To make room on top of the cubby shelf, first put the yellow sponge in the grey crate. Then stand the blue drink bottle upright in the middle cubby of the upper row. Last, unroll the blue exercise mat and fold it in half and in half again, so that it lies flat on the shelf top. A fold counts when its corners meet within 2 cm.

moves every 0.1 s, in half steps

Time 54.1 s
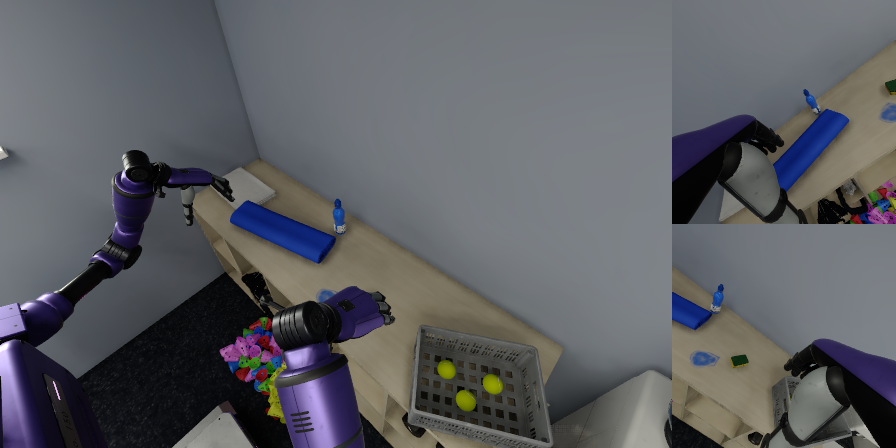C546 R493724354500600500571500571168t526482716i537682718m507683719r478684713l451681680e488705221 L347729500500600500429500429168t526518716i537318718m507317719r478316713l451319680e250748460

R498498498 L498498498
R498500500 L498500498
R498508500e501516516 L498508498e513512498
R496520497e501526516 L498520498e512524500
R498530498e503536517 L500530498e514534500
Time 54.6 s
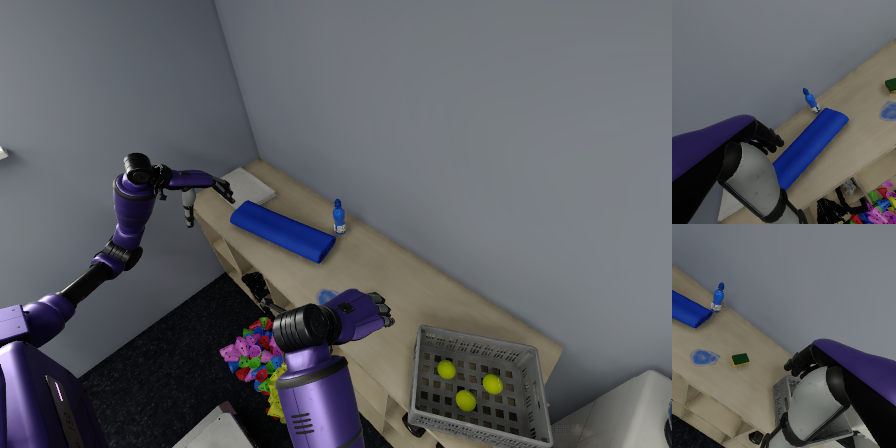C546 R493728353500600499571500571168t526481716i537682718m507683719r478684713l451681680e488707220 L347732500500600500429500429168t526518716i537318718m507317719r478316713l451319680e250751460

R500538500e503542517 L500538498e514540500
R498544500e503548517 L498544498e512546500
R496550497e503552517 L498550498e510550500
R498544498e503550517 L498544500e512546502
R498540498e505550519 L498542500e514544502
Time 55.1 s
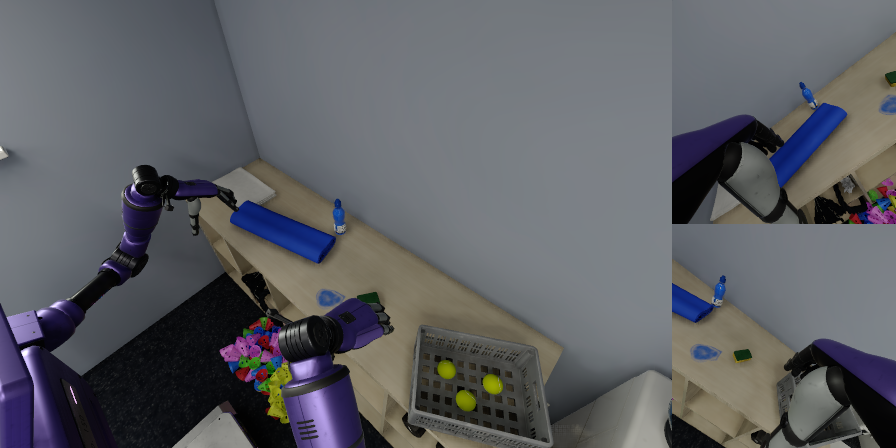C546 R493740354500600500571500571168t526482716i537682718m507683719r478684713l451681680e489718220 L347745500500600500429500429168t526518716i537318718m507317719r478316713l451319680e250763460

R498540498e504548521 L498538498e516542503
R498540498e505548519 L498540498e516544503
R498540498e504550521 L498542498e514544502
R498538498e504548521 L498540498e513542504
R498538500e504550521 L498538498e511540504
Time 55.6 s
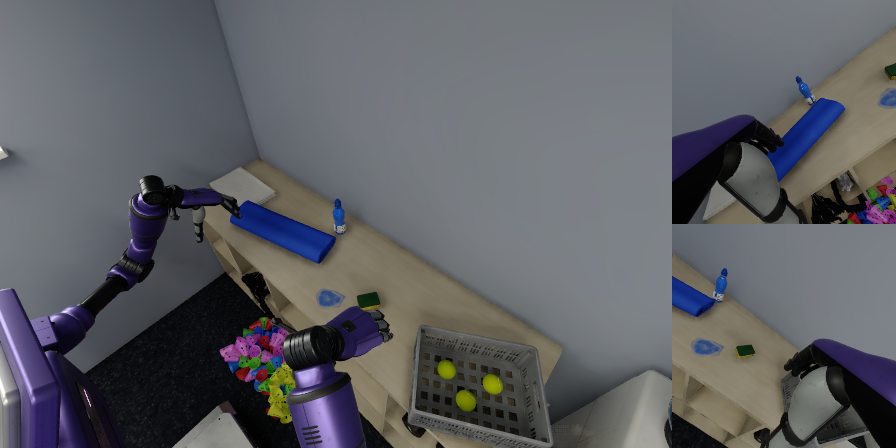C546 R493752354500600500571500571168t526482716i537682718m507683719r478684713l451681680e490730220 L347757500500600500429500429168t526518716i537318718m507317719r478316713l451319680e251776461

R498538500e504548521 L498536498e511538506
R498540500e504550521 L498538500e509540506
R498538498e506550521 L498538500e509540506
R498538498e507550519 L498540498e507540505
R498538498e507548519 L498540498e507540505
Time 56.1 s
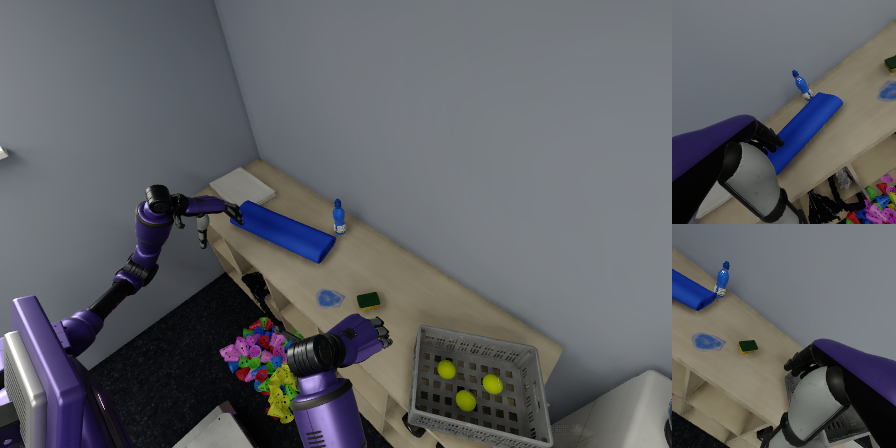C546 R493763354500600500571500571168t526481716i537682718m507683719r478684713l451681680e492742221 L347768500500600500430500429168t526518716i537318718m507317719r478316713l451319680e250786463

R498538500e506548521 L498538498e509540506
R498538500498500502500e506548521 L498536498e509538508
R498540498e506550521 L498538498e509540508
R498538498e507554519 L498540498e509542508
R496542497e507556517 L498542500e507544507
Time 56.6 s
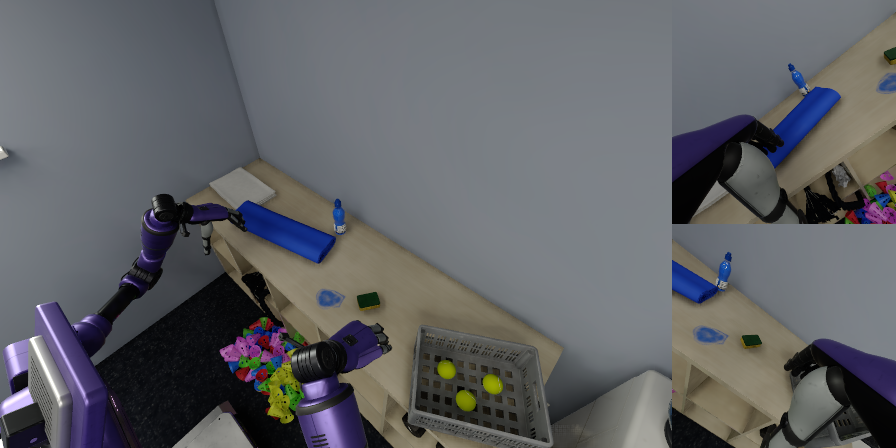C546 R494775354500600499571501571168t526482716i537682718m507683719r478684713l451681680e494753222 L348780500500600501429500429168t526518716i537318718m507317719r478316713l451319680e249797465

R496540499500500500500e507554517 L496538499e507542507
R496536499e507552517 L496536497e507540507
R498528498e507548519 L498530498e509536508
R498522498e507544519 L498524498e513532508
R498514498e505532519 L498514498e513524508
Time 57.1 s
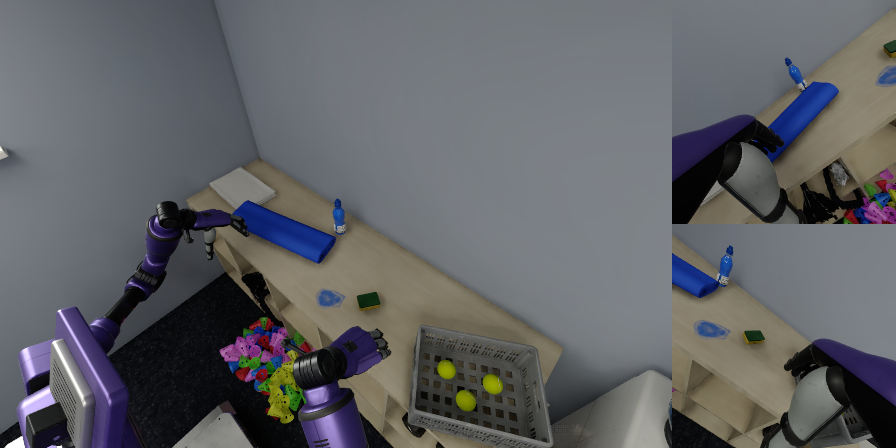C546 R493784354500600500571500570168t526482716i537682718m507683719r478684713l451681680e495765224 L347789500500600500429500429168t526518716i537318718m507317719r478316713l451319680e248807468

R496504497500500500500 L496504497
L496494497
hold
L498502498
hold
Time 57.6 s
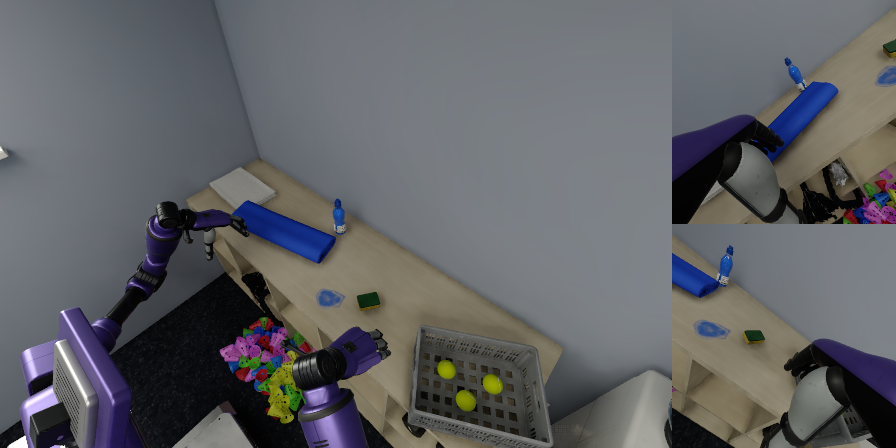C546 R493784354500600500571500570168t526481716i537682718m507683719r478684713l451681680e496766224 L347789500500600500429500429168t526518716i537318718m507317719r478316713l451319680e249808469

Rt500501501i500499501m500498500r500498500l500499501 Lt500499500i500501500m500502500r500502500l500501501
R497496504t500510501i500490501m500490500r500490500l500493504 L502494500500498498500t500491501i500510501m500510500r500510500l500507504
R500498512500504500500t500511501i500488501m500488500r500488500l500492504 L510494504499496494500t500487501i500514501m500512500r500512500l500508504e500500500
R505504529500508500500t500512501i500488500m500488500r500488500 L521496510498494489500t500485501i500513500m500512500r500512500e489494502
R509506544500512500500t500512500i500489500m500488500r500488500l501493503 L532492516496490485500t500487500i500511500m500512500r500512500l501507503e485490504
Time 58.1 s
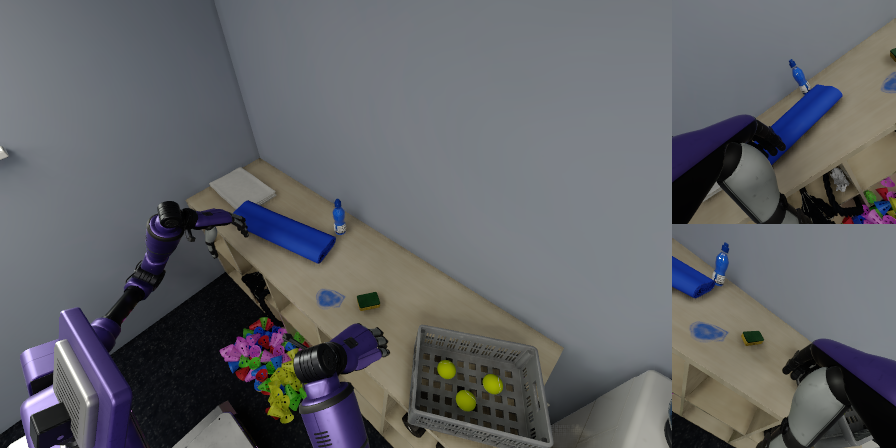C546 R494784358499600500574501567147t526495718i537667720m507669719r478670713l451672684e496766228 L351788501504600499432502426144t526503718i537334719m507331719r478330713l451328684e247806469

R514504561500516500500t500502500i500499500m500499500r500494500 L545486522494486477500t500487500i500512500m500512500r500512500l500503502e485488504
R515506576500518498500t500509501i500496501m500498500r500495500l500493503 L556482528493482470500t500487500i500512500m500512500r500512500l500502501e481490503
R516508586501522496500t500504500i500496500m500495500r500497500l500495502 L562484531494480466500t500494500i500510500m500512500r500512500l500503502e492504499
R517506588503522496500t500504500i500497500m500495500 L566484532494480464500t500496500i500505500m500505500r500505500l501505502e515526493
R518506586503522494500t500500499i500499499m500496500 L568482530494480464500t500497500i500503500m500505500r500504500l501506503e530542489
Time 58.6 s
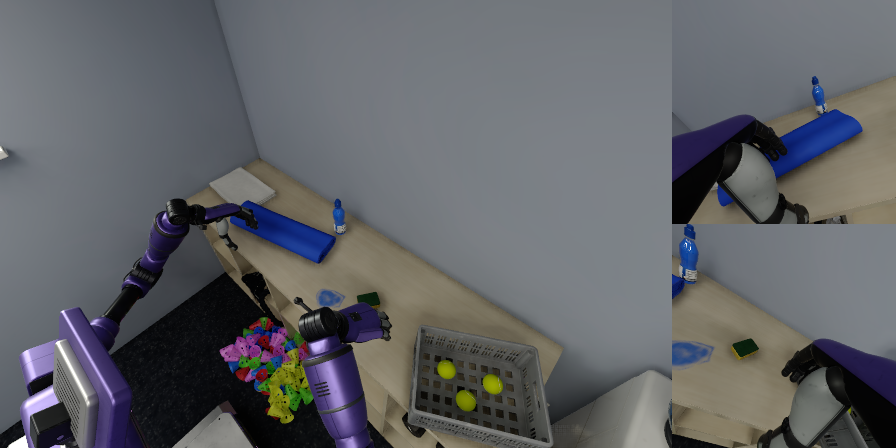C546 R499786380497600498585504552132t527503718i537661720m507662719r478662713l452664688e493762251 L369783509529595494448511416115t527489718i537349719m507347719r478347713l452337688e245803470

R518508586503524494500t500505500i500499500r500499500 L568484530494478464500t500496500i500502500m499500500r500502500l500511504
R517508588505524495500t500499500i500501500 L568486530494478464500t499500500i500501500m500501500r500501500l499505502
R519506589505522493500t500499500i500499500m500499500l501497501 L568486528494478464500t500498500i500502500m500501500r500501500l500506502
R518506586505522493500 L568484528496478467500t500499500i500499500l500502500
R518508586505522493500 L568488528496478467500t500499500i500499500l500500499
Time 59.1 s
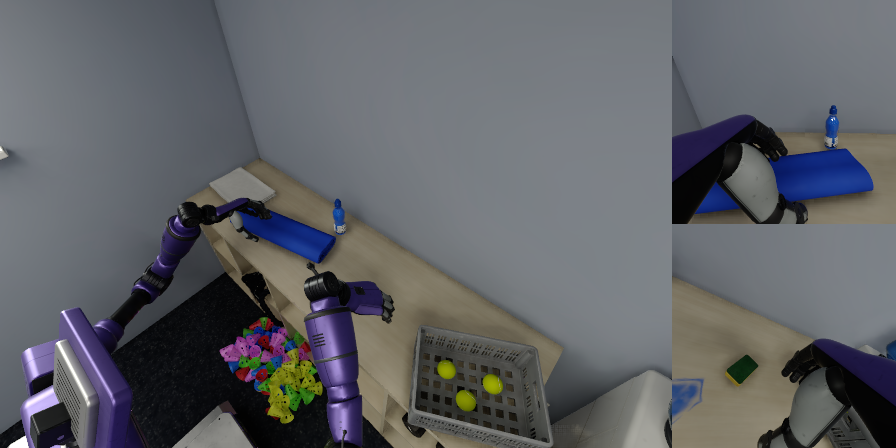C546 R504789404496600497595505532130t526504718i537660720m507660719r478661713l452661689e483757277 L390778518557582495469516406110t526486718i537350719m507349719r478349713l452346691e255812467

R518510584506520491500l500499501 L572492529494478466500i500499500l500500499
R517514578506518491500 L576496527493478468500
R518520572508514491500l499501500 L582504528495478469500l500501501
R517526564508508491500l499502499e457504564 L587510527495478469500e565550465
R519530556508504489500e463506552 L591518528495478469500e570550459
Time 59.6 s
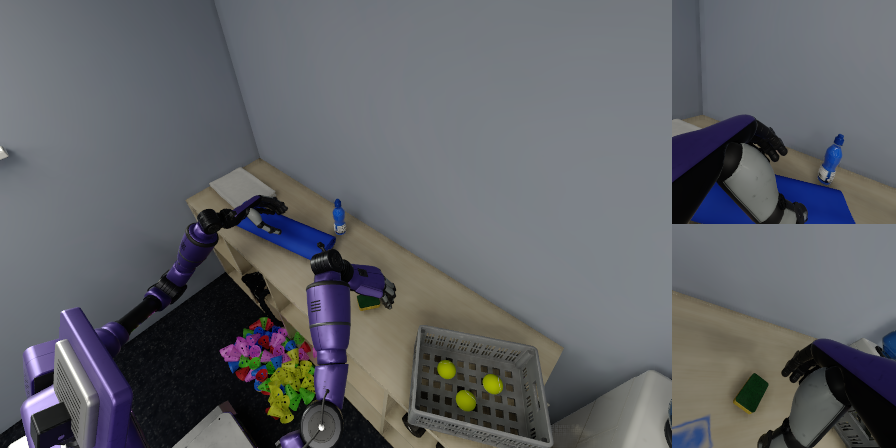C546 R509795424496600496598505519130t526504718i537660720m507660719r478661713l452660690e469753299 L413778528577564502491513401110t526486718i537350719m507350719r478349713l452345691e270822461

R517532552l500502499e463514548 L597522529496476467500e579550453
R513532543 L599524527496476467500
R510528534 L599528527495476469500
R508518522 L597528527495476469500
R504508515 L595524527495476469500
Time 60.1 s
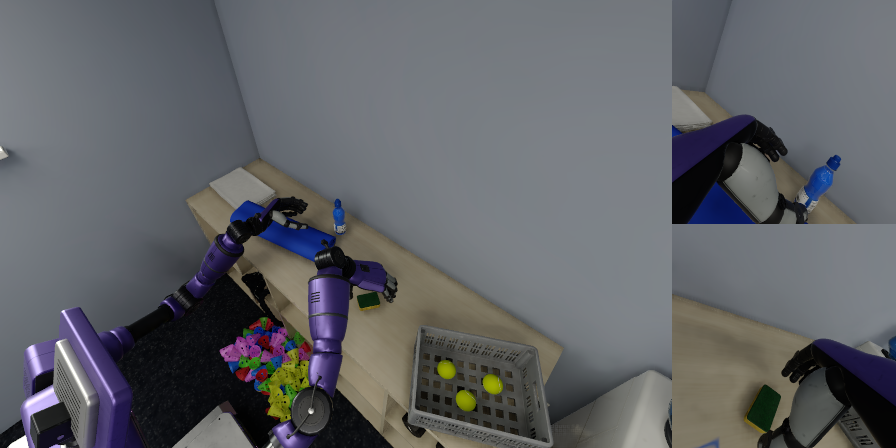C546 R513803435498600498598502519130t526504718i537660720m507660719r478661713l453659690e461754308 L440784538590542512511506401110t526486718i537350719m507350719r478349713l452346691e291831449

R501502506505502497500 L584520521497478473500e587516444
R500500500 L571518514498480477500e568504459
L547512510499482484500e547496476
L530506505498488487500e531490487
L511500504e519490493
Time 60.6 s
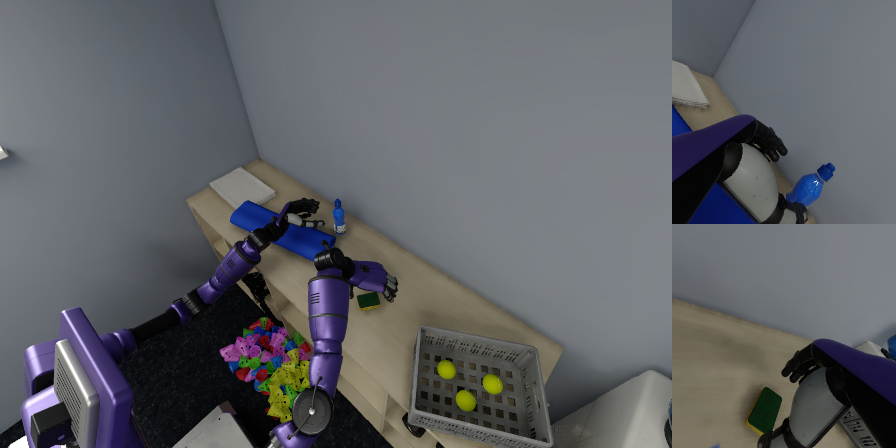C546 R513803435500600500598500518130t526504718i537660720m507660719r478661713l453659690e462755308 L455787543593528522523500403110t526486718i537350719m507350719r478349713l452346691e304832442

L504498501e515492494
L500498498500498500500e513494496
hold
hold
hold
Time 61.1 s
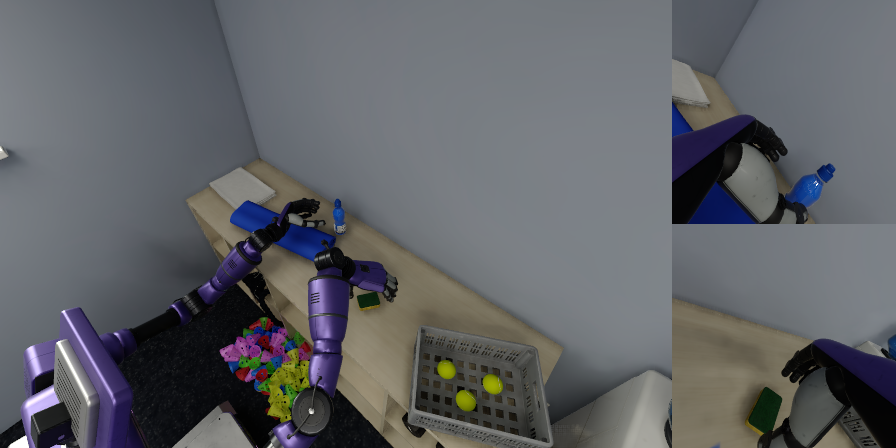C546 R513803435499600500598501518130t526504718i537660720m507660719r478661713l453659690e462755308 L456787543593528523524500403110t526486718i537350719m507350719r478349713l452346691e304831442

L496496497
R495496495 L496494497
L496494497
hold
L498496498
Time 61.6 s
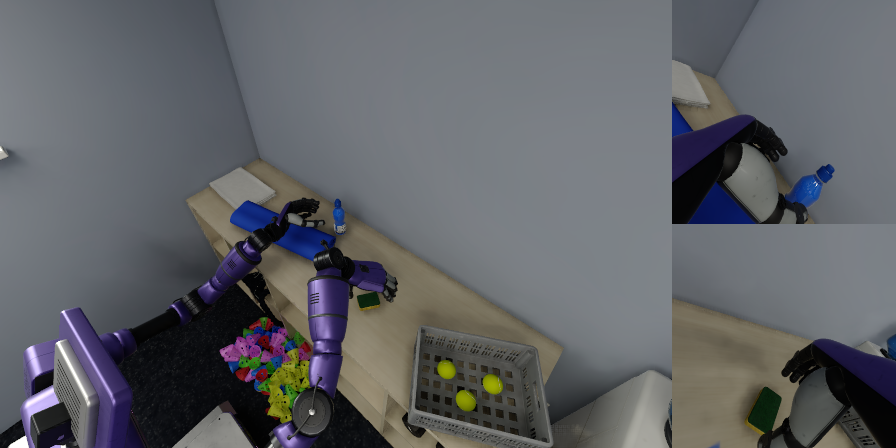C546 R513803435500600500598500518130t526504718i537660720m507660719r478661713l453659690e462755308 L455786543593528523524500403110t526486718i537350719m507350719r478349713l452346691e304831442

hold
Rt500501500i500499500m500498500r500498500l499498501 Lt500498500i500502500m500502500r500502500l500501500
R496500497t500505500i500496500m500495500r500495500l499497501 L502498498t500495500i500510500m500510500r500510500l500509500
R498504498i500496500m500495500r500495500 L510500500i500505500m500505500r500505500l500509500
R500516498t500505500i500496500m500495500r500495500 L524504504t500495500i500505500m500505500r500505500l500503499e520476499
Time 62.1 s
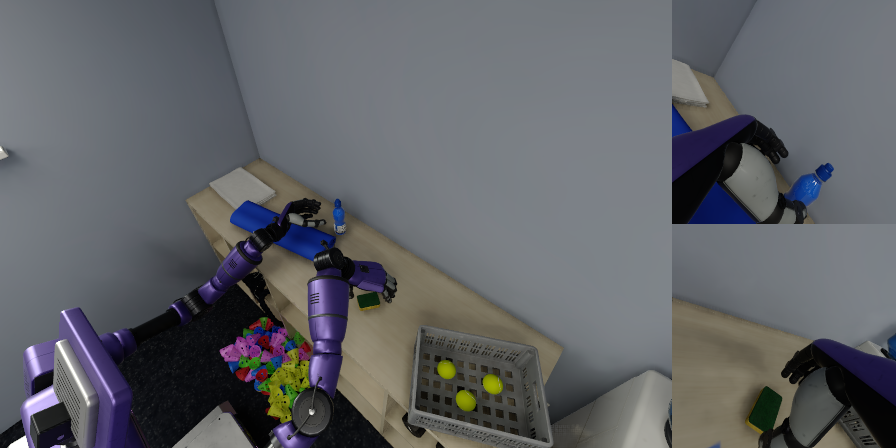C546 R513804435500600500598500518122t527508718i537656720m507656719r478656713l452653692e462755308 L458787543593528523524500403099t526482718i537357719m507356719r478356713l452355692e305831442

R500528498t500504500i500496500m500496500r500496500 L535508508t500496500i500503500m500503500r500503500l500501499e521462508
R500538500t500504500i500498500m500499500 L547512512t500496500l500501500e532456503
R500546500t500501500m500499500r500499500 L556516514t500499500i500501500m500501500e552454491
R500550500t500503500i500498500m500499500 L565516513t500494500i500503500m500502500e565452479
R500548498t500501500i500499500m500499500 L563516511t500499500i500501500m500501500e570446473
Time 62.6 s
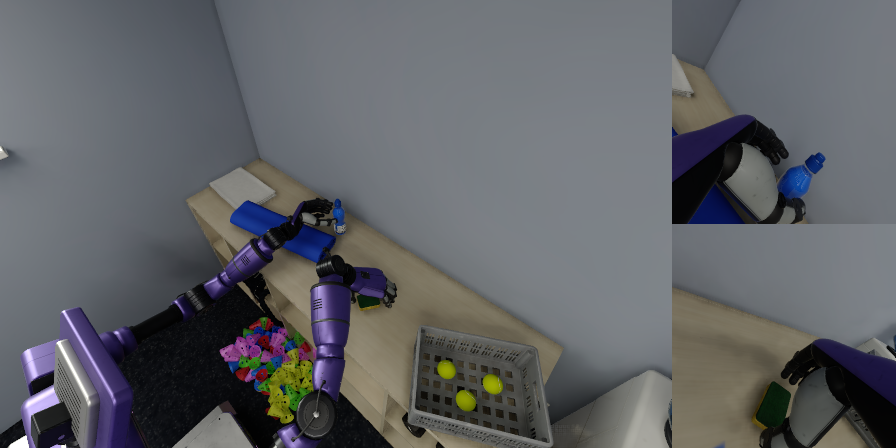C546 R514814436500600500598500518115t527511718i537653719m507653719r478653713l453652692e464761307 L472791547594528521522500403092t526477718i537360719m507359719r478359713l452355691e313821442

R500542498i500499500 L553512509t500499500e568446473
R502534498t500499500 L543508507i500499500e561446474
R500526498 L530508505500494500500
R498516500 L518504501
R496508497 L506498499
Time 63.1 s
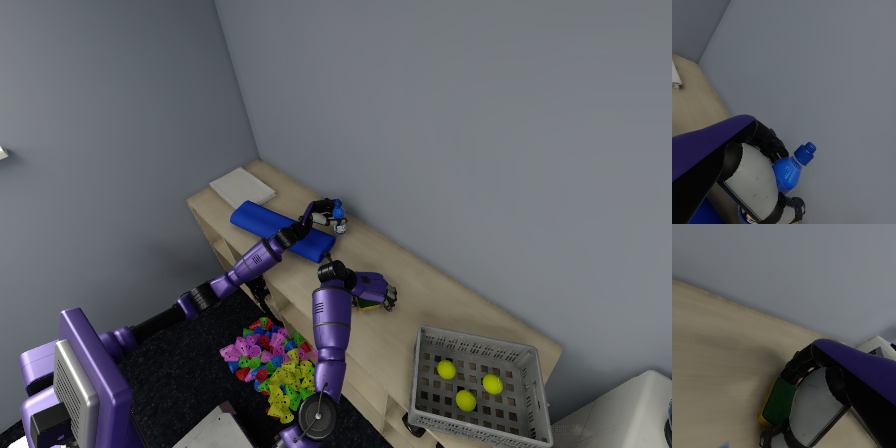C546 R514823436500600500598500518114t526512718i536652719m507652719r478653713l453652692e465765306 L484794549594527522523500403090t526476718i537360719m507360719r478359713l452355691e323812438

hold
hold
L498500500
Rt500502500i500498500m500499501r500498500 Lt500498500i500502500m500502500r500502500l500501500
Rt500510500i500490500m500490501r500490500l499495499 Lt500490500i500510500m500510500r500510500l500509500
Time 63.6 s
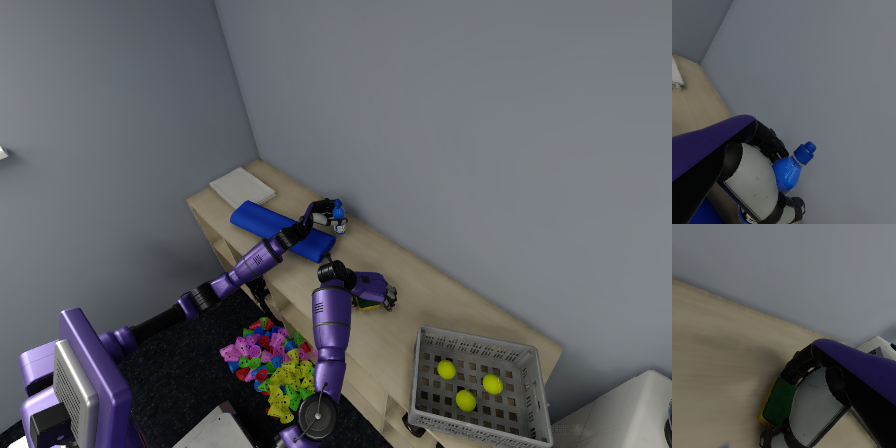C546 R514823436500600500598500518113t527512718i536651719m507652719r478652713l452652692e465765306 L484795550593528523524500403088t526475718i536361719m507361719r478360713l452356691e324811438

Rt500512500i500488500m500488501r500488500l499493499 Lt500488500i500512500m500512500r500512500l500511500
Rt500512500i500488500m500488500r500488500 Lt500489500i500512500m500512500r500512500l500511500
Rt500511500i500495500m500488500r500495500l500492499 Lt500490500i500512500m500512500r500512500l500511500
Rt500510500i500495500m500495500r500495500l500496500 Lt500491500i500512500m500512500r500512500l500511500
Rt500503500m500495500r500496500l500496500 Lt500503500i500506500m500505500r500505500l500511500
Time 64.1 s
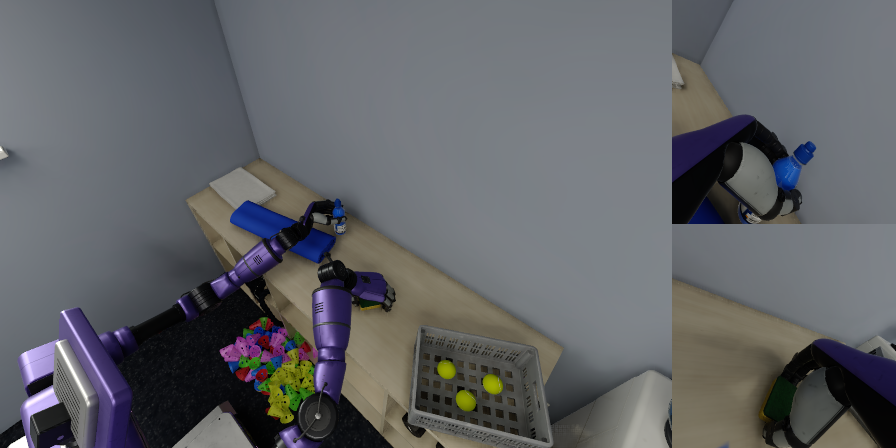C546 R514823436500600500598500518089t526524718i536639720m507639719r478638713l452641691e465765306 L484794550593528523524500403055t526461718i536382720m507379720r478380713l451376691e324811438

Rt500504500i500495500m500495500l500498500 Lt500500499r500506500l500506500
Rt500504500i500495500 Lt501489498i500503499m500502499r500501500l500504500
Rt500505500m500497500 Lt501480496i500508498m500504498r500502499
Lt501476495i500510497m500506497r500503499
Rt500506500
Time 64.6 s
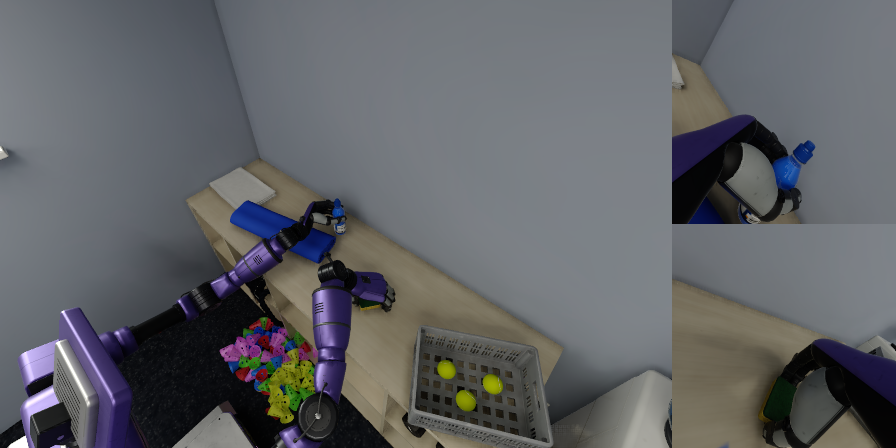C546 R514823436500600500598500518087t526524718i536637720m507636719r478635713l452639691e465765306 L484795550593528523524500403051t527459717i537383719m507380719r478381713l451381691e324811438

Rt500502500i500499500m500499500r500497500l500497500 Li500511497m500508498l500502500
Rt500511499i500494499m500497499r500496500l500496500 Lt501479496
Rt501519498i500490499m500494499
Rt501523497i500488499m500493499
Ri500489499m500493499r500497500l500498500
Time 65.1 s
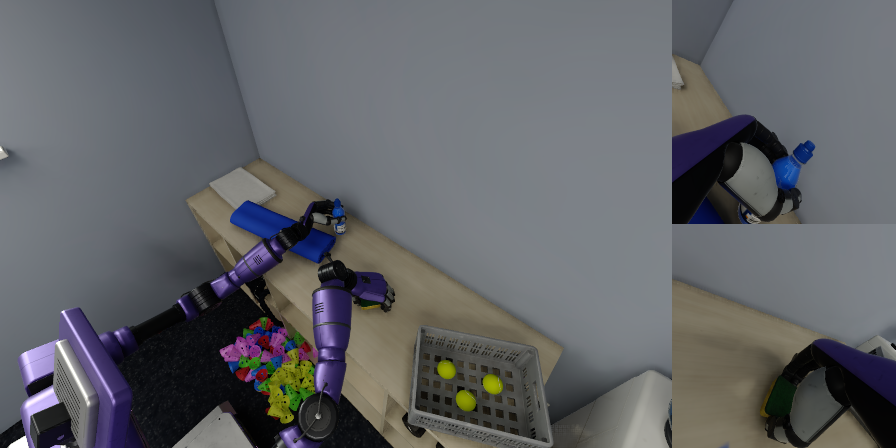C546 R515823436500600501598500518071t527537717i537634719m507633719r478632713l452635691e465766306 L484795550593528523524500403051t527459717i537383719m507380719r478381713l451383691e324811438

Rt500511498m500493499r500495500l500496500
Rt500504500i500492500m500494500r500495500l500495500
Rt500501500i500495500r500496500l500496500
Rt500499501i500496500r500497500l500497500
Rt499499501l500497500
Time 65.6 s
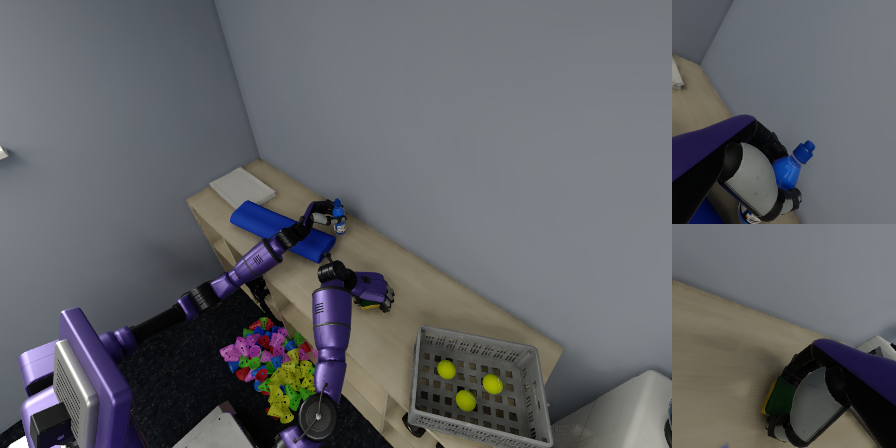C546 R515823436500600501598500518068t527536717i537631719m507630719r479625713l452629691e465766306 L484795550593528523524500403051t527459717i537383719m507380719r478381713l451383691e324811438

hold
Rt499500500i500497500r500499500
L498498500
Rt500501500m500497500
Rt500502500i500497500
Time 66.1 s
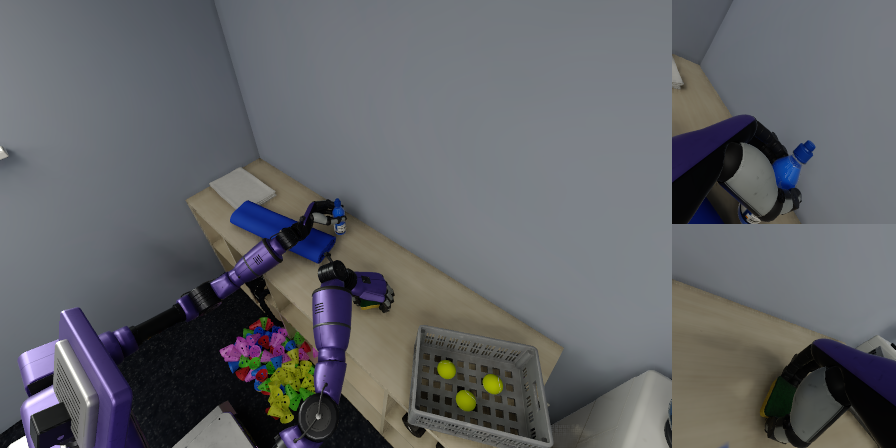C546 R515823436500600501598500518072t526532718i537631720m507630720r479624713l452627691e465765306 L484795550593528523524500403051t527459717i537383719m507380719r478381713l451383691e324811438

Rt500501500
hold
R496506497 L498496498
R497496495 L498488498
R495480493 L496476497
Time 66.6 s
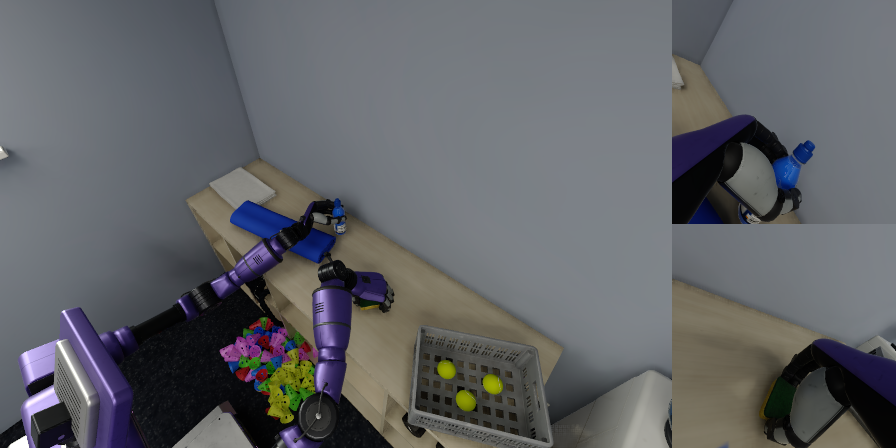C546 R514822436500600500598500518074t526530718i537631720m507630720r479624713l452627691e465765306 L484794550593528523524500403051t527459717i537383719m507380719r478381713l451383691e324811438

R498454487 L495454495
R499426484 L493432493
R499406480 L493414493t499487497i499506499m501509497r501506498l501502500
R502402476 L493420493t500495500m500504500r500502500l501497500e520438503
R509406469498498502500 L492428490t499514504i500491503m500497502r500499501e516446503
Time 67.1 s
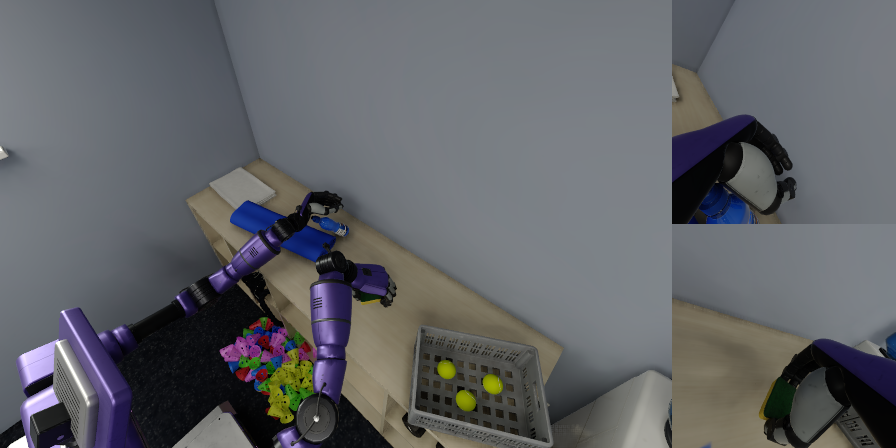C546 R515801431500600500598500518075t526529718i537631720m507630720r479624713l452627691e466755304 L483775549593527524525500403019t527438713i536395716m507390717r478386712l452382691e325804439

R515414462 L485434483t499513504e512464500
R513444472500498500500 L487454482e511478498
R502480488 Lt500503501e511484496
R498508500
hold
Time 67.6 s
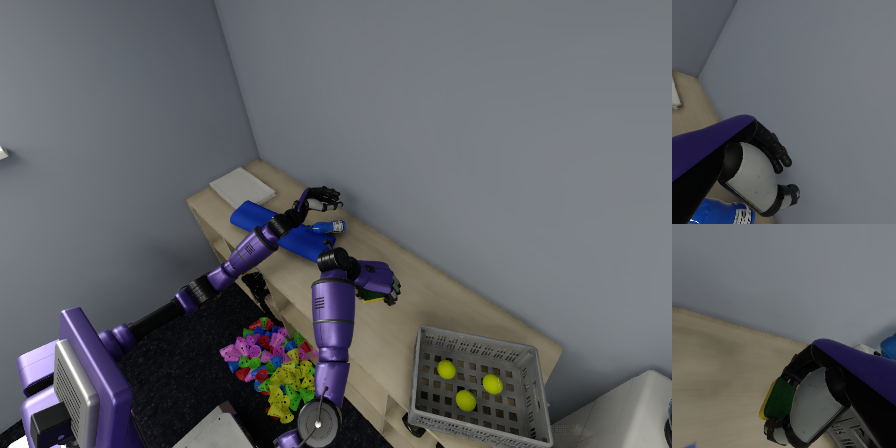C546 R518792427500600500598500520075t526529718i537631720m507630720r479624713l452627691e467749300 L482769547593529524525499403040t526451717i536386719m507385719r478384713l452380691e325801440

hold
hold
hold
hold
hold
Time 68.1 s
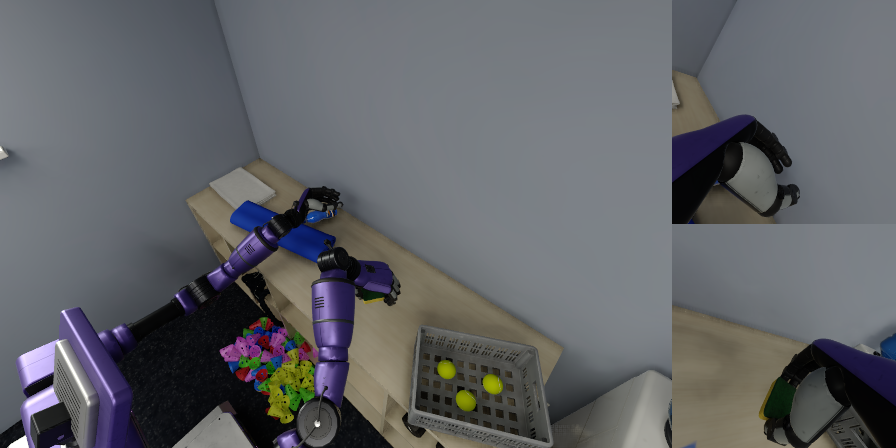C546 R518792427500600500598500520075t526529718i537631720m507630720r479624713l452627691e467749300 L482769547593528523524500403040t526451717i536386719m507385719r478384713l452380691e325801441

hold
hold
R497498495 L496498497
L498502498
hold
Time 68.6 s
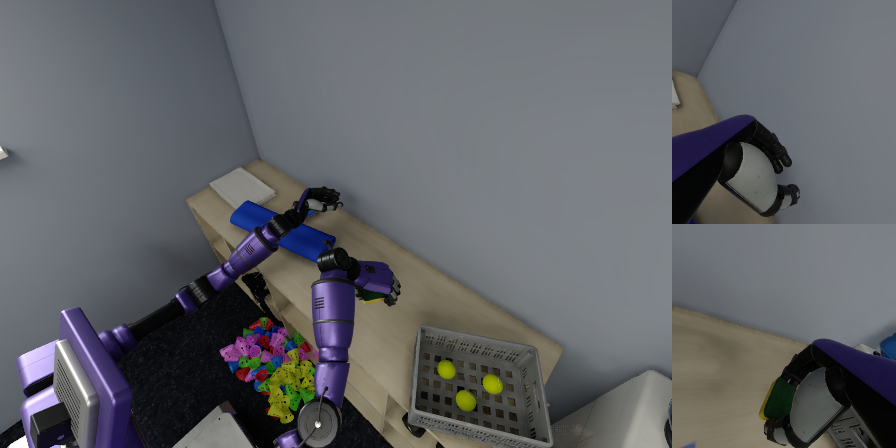C546 R518792426500600500598500520075t526529718i537631720m507630720r479624713l452627691e467749300 L482769546593528523524500403040t526451717i536386719m507385719r478384713l452380691e325802441

hold
hold
L496496497
hold
hold
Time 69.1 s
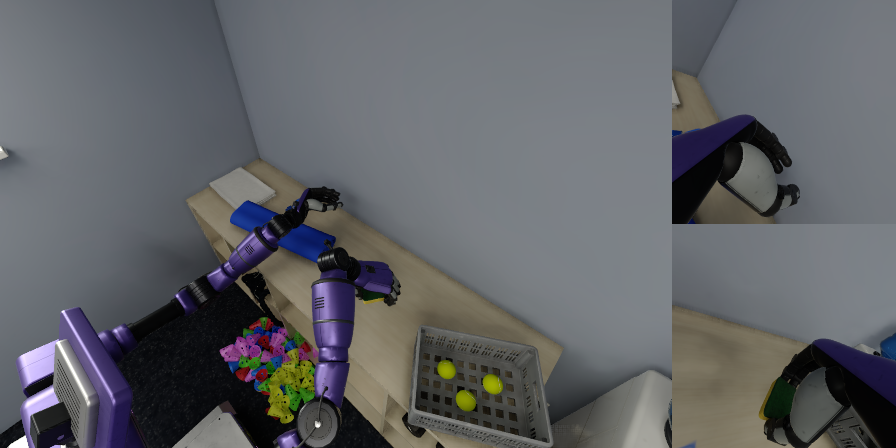C546 R518792426500600500598500520075t526529718i537631720m507630720r479624713l452627691e467749300 L481769546593528523524500403040t526451717i536386719m507385719r478384713l452380691e325802441

hold
hold
hold
hold
hold
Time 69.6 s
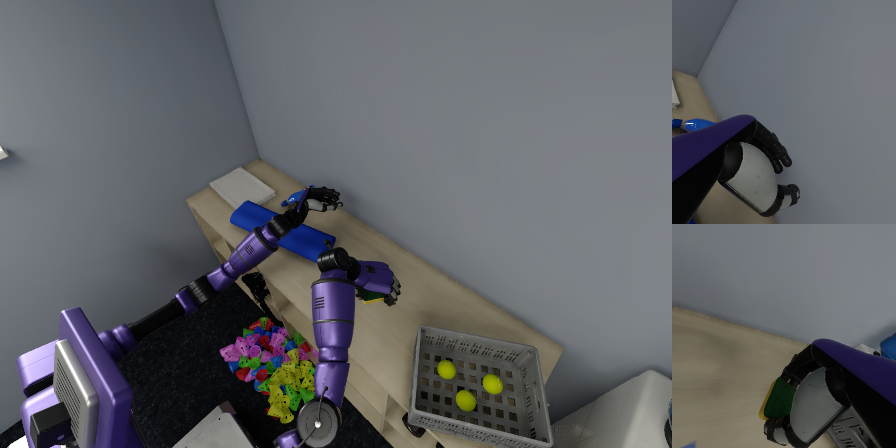C546 R518792426500600500598500520075t526529718i537631720m507630720r479624713l452627691e467749300 L481769546593528523524500403040t526451717i536386719m507385719r478384713l452380691e325802441

hold
hold
hold
hold
hold
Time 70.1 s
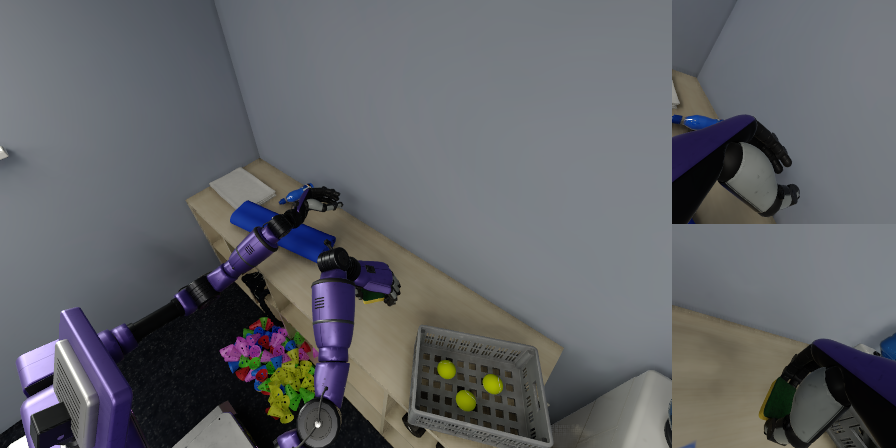C546 R518792426500600500598500520075t526529718i537631720m507630720r479624713l452627691e467749300 L481769546593528523524500403040t526451717i536386719m507385719r478384713l452380691e325802441

hold
hold
hold
hold
Lt500502501i500496501m500501500
